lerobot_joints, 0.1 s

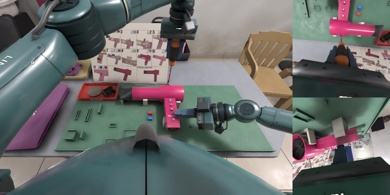R joints 44 74 -77 125 122 -20 -69, 354 -124 93, 24 86 -45, -96 27 0, 0. L joints 99 -16 -89 38 97 -96 45, 529 -105 237, 0 0 -100, 15 99 -1, 29. Torso joints 407. Base. Head 0 52. Camera 104 0 509, 62 0 -78, 0 -100 0
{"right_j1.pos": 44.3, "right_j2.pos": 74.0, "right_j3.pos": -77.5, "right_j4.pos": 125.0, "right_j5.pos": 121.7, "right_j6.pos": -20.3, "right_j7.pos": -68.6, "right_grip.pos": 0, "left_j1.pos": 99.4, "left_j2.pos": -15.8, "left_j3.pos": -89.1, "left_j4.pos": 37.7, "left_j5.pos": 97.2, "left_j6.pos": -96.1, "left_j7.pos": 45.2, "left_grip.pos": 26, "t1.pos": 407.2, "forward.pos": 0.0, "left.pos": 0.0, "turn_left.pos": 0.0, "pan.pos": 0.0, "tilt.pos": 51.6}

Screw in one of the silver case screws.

{"right_j1.pos": 44.6, "right_j2.pos": 73.9, "right_j3.pos": -78.0, "right_j4.pos": 124.8, "right_j5.pos": 120.8, "right_j6.pos": -20.5, "right_j7.pos": -67.8, "right_grip.pos": 0, "left_j1.pos": 99.2, "left_j2.pos": -15.5, "left_j3.pos": -88.3, "left_j4.pos": 38.3, "left_j5.pos": 96.4, "left_j6.pos": -96.3, "left_j7.pos": 75.3, "left_grip.pos": 0, "t1.pos": 406.9, "forward.pos": 0.0, "left.pos": 0.0, "turn_left.pos": 0.0, "pan.pos": 0.0, "tilt.pos": 51.6}
